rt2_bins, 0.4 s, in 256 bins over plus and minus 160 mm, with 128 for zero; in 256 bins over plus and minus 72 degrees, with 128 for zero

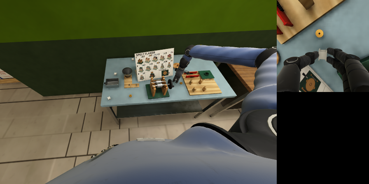R 740 -562 48, 7 -6 -100, -75 66 -9, 21, tips 0 -23 176, 15 20 178, -15 21 178. Base. Camera 126 -24 899, 53 -11 -84, -20 -98 0

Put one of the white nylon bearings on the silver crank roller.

0 128 128 174 128 128 128 244 128 128 128 128 128 128 128 128 128 128 128 128
